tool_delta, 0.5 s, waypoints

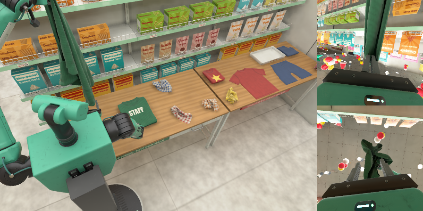R -447 1166 964, -4 -94 35, -99 -1 -15, 60. L -474 405 930, 9 34 94, -100 0 10, 5. Base. Camera 2359, 3 77 63, 100 -4 0

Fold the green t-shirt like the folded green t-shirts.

R485490562491493524494 L500499500500500500499
